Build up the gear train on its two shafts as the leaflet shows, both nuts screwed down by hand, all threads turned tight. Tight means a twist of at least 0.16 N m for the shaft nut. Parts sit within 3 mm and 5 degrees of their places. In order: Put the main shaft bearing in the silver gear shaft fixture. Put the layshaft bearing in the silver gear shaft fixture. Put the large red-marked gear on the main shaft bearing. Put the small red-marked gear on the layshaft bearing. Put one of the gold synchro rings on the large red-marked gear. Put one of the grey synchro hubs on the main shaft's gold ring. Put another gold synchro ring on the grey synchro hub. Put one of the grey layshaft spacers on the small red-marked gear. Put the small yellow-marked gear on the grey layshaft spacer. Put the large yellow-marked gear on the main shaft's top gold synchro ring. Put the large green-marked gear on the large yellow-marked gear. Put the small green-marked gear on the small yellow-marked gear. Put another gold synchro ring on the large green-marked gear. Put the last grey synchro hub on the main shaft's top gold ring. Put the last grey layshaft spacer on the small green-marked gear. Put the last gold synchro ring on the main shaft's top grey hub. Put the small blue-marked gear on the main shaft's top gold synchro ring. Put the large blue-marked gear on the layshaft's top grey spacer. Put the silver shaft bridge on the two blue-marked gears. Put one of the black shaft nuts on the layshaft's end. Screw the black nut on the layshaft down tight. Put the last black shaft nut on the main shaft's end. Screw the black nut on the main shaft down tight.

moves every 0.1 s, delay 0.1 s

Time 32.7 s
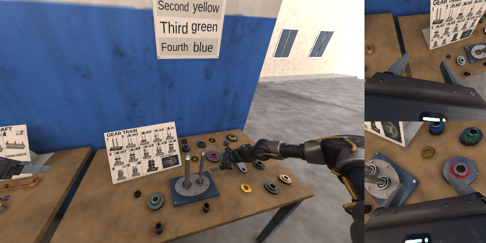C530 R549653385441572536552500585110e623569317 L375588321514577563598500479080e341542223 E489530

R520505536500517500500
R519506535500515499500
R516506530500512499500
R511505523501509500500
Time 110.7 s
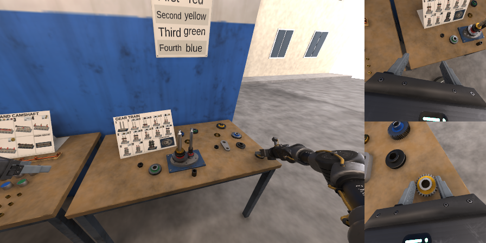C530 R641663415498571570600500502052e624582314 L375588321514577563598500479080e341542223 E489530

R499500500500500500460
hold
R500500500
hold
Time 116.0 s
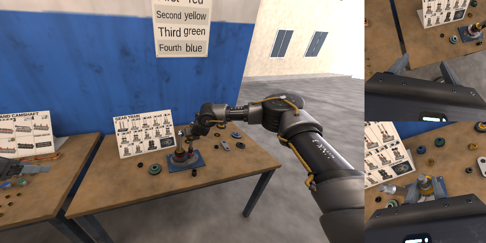C530 R512618406487571569598499519032e576544338 L375588321514577563598500479080e341542223 E489530

R500535500e498521503
R500530499e499520502
R501523499e499515502
R501515499
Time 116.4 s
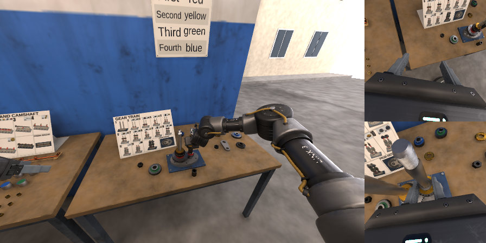C530 R512632406486571569598500519032e575554339 L375588321514577563598500479080e341542223 E489530

R500507500
R500502499
R500501499
hold
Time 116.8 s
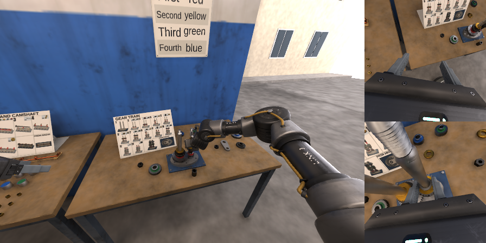C530 R512635406486570570598500520032e575556339 L375588321514577563598500479080e341542223 E489530

hold
R500500500
hold
hold
hold
R500499500
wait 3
R500500500500500500515
R501499498500500500512
R506494490
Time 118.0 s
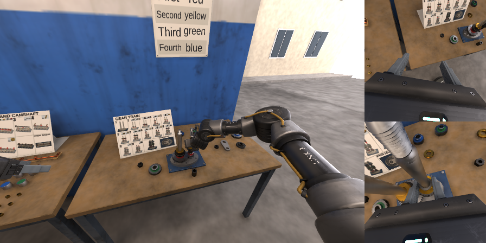C530 R512635406486571569598500520037e575556339 L375588321514577563598500479080e341542223 E489530

R513487482
R522480476500499500500
R530475473499498500526 L501499499
R535472473499496500500
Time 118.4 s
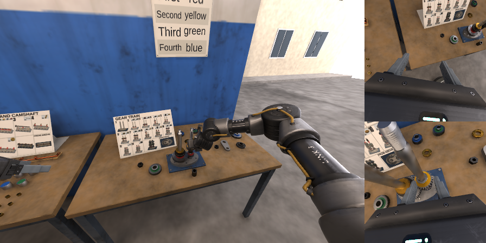C530 R517630399486571569598500520044e582552337 L375588321514577563598500479080e341542223 E489530

R536471474498493500500
R537472474498492499500e550480475
R538471474498491499500e551480470
R539472475498491499500e552487466
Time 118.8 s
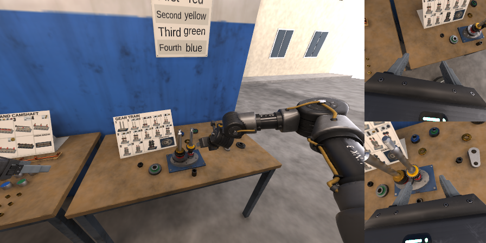C530 R532618388480572567596500528070e602544329 L375588321514577563598500479080e341542223 E489530

R540473476498491499500e552493462
R540473477498491499500
R540473477497490499500
R540473478497490499500
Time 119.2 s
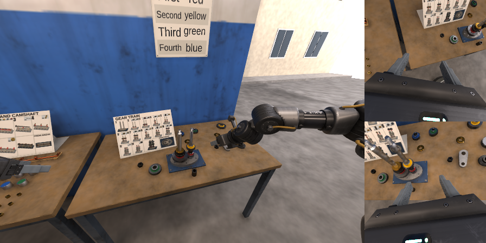C530 R548607378473573562592499540070e624540314 L375588321514577563598500479080e341542223 E489530

R539473478498491499500 L500500500
R538473478498492499500
R538473479498492499500
R532477481498494500500
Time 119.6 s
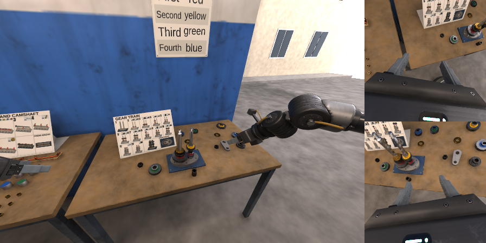C530 R565595369466575556586499552070e639542296 L375587321514577563598500479080e341542223 E489530

R525482485499495500500
R514490492
hold
hold
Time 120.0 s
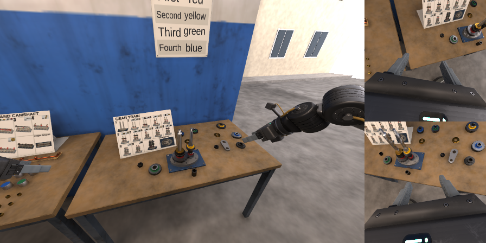C530 R575588362462576553582500558070e646546286 L375587321514577563598500479080e341542223 E489530

hold
hold
B500500497
B500500487
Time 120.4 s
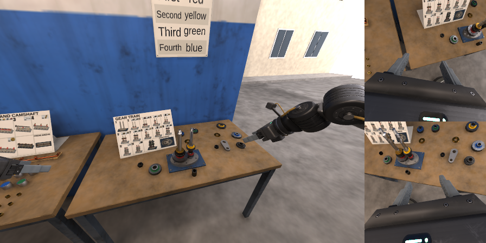C530 R575588362463576553582500558070e646546286 L375588321514577563598500479080e341542223 E489530

B501500472
R502500500 L501500501 B501500457
L502500502 B501500446
R502500499 B501500437
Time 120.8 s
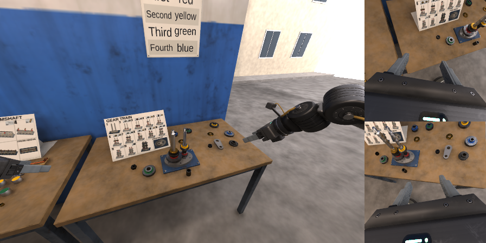C530 R576588362463577553582500558070e646546286 L376588321514577563598500479080e341542223 E489530

L502499500 B501500430
R501500499 B501500427
B501500428
L500500500 B502500430
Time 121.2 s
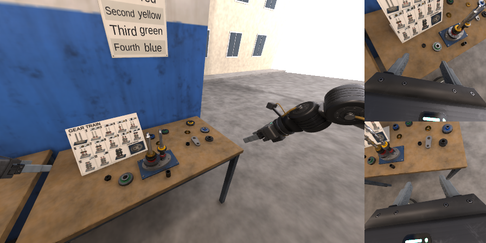C530 R576588362463576553582500558070e646546285 L376587322514577563598500479080e341542223 E489530

B502500436
B501500447
R499499500 B500500458
R498499499 L499500498 B500500472
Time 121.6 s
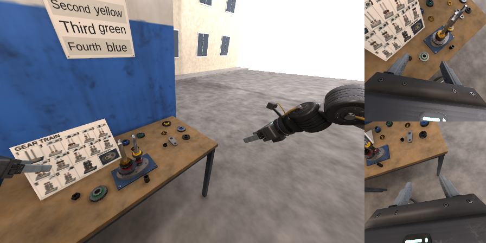C530 R576588362463576553582500558070e646546285 L376587322514577563598500479080e341541223 E489530

L498500498 B500500486
R497500501 L497500499 B504500496
B511500499
B520500497
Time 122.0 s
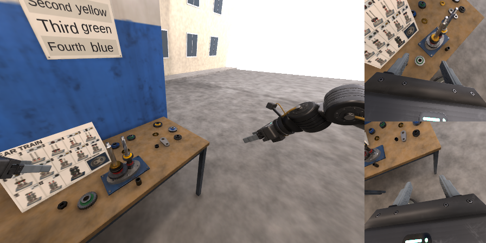C530 R575588362463576553582500558070e646546286 L375587322514577563598500479080e341542224 E489530

L500502503 B529500495
B538500493
B545500492
B552500490
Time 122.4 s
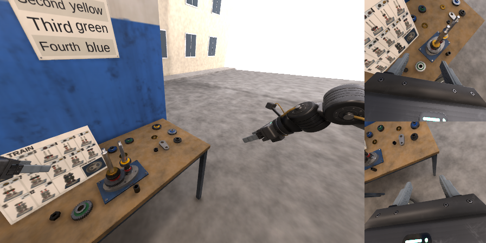C530 R575588362463576553582500558070e646546286 L375587322514577563598500479080e341542223 E489530

B559499489
B563499488
B567499489
B569499489
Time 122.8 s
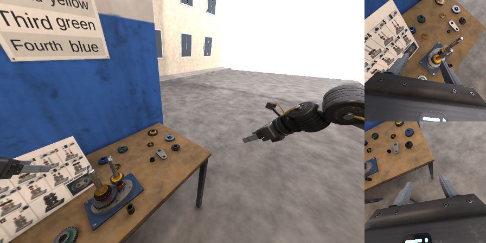C530 R575588362463576553582500558070e646546286 L375587322514577563598500479080e341542223 E489530

B568499488
B568499489
B566499489
B562499490
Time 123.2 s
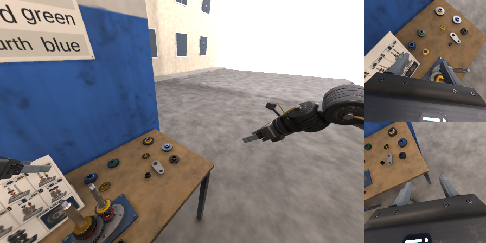C530 R575588362463576553582500558070e646546286 L375588321514577563598500479080e341542223 E489530

B558500491
B551500492
B545500491
B537500492
